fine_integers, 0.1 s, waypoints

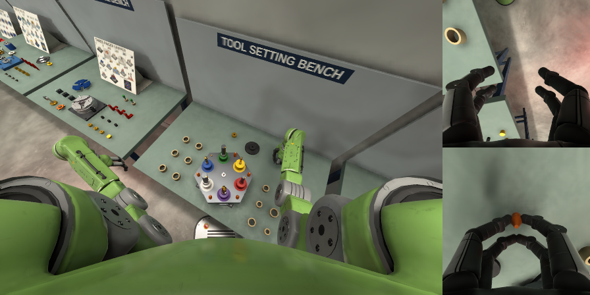R 492 -349 36, 0 0 -100, -100 1 0, 11, tips 19 -13 146, 18 14 146, -18 5 142, -18 -5 142. L 360 535 161, 0 0 -100, -71 71 0, 71, tips 18 43 146, 18 -43 147, -18 -43 147, -18 43 147. Base. Head 0 60. Camera 100 0 871, 50 0 -87, 0 -100 0
49165,-34933,3553,-22014,22338,-20,1086,1854,-1289,14558,1842,1397,14608,-1842,502,14217,-1842,-500,14221,36030,53462,16100,-11993,29033,-22,7084,1848,4334,14624,1842,-4350,14692,-1842,-4326,14662,-1842,4320,14674,0,0,0,-10,10478

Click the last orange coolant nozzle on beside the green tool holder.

48284,-31291,5694,-21126,23191,-15,0,1852,960,13338,1842,-1908,12716,-1842,-1673,12862,-1842,1657,12865,35998,53528,16068,-12018,29008,-40,7089,1844,4336,14620,1842,-4343,14699,-1842,-4266,14672,-1842,4288,14688,3,13,4,39,10455
